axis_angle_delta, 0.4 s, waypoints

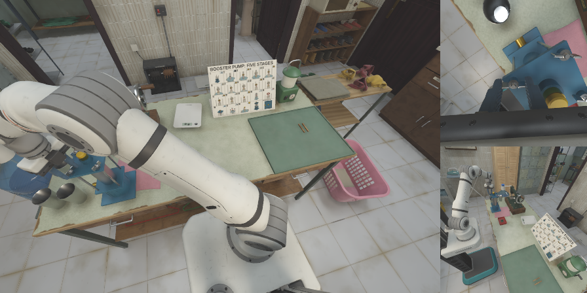R 411 538 276, 0 0 -100, 87 -50 0, 35. Base. Camera -7 129 801, 56 -17 -81, -30 -96 0

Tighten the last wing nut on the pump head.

position: 0.0 -0.1 0.1; rotation: 0.00 0.00 -1.00 13.7; gripper: 0.0
base: 0.0 0.0 0.0
